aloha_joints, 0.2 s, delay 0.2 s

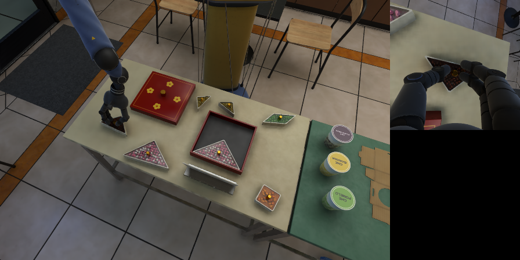R joints 86 70 -123 106 -47 -37 -137, 660 -624 865, 32 -31 -90, -27 -94 23, 20, tips 0 -22 177, 15 21 178, -15 21 178. Torso joints 879. Base. Camera 1228 -214 1817, -48 -1 -88, -1 100 0
[1.497, 1.227, -2.148, 1.849, -0.820, -0.643, -2.396, 0.13, 0.000, -0.022, 0.177, 0.015, 0.021, 0.178, -0.015, 0.021, 0.178, 0.879, 0.000, 0.000, 0.000]

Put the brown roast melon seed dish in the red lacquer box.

[1.494, 1.212, -2.177, 1.831, -0.782, -0.637, -2.403, 0.06, 0.000, -0.014, 0.176, 0.015, 0.015, 0.178, -0.015, 0.019, 0.178, 0.880, 0.000, 0.000, 0.000]
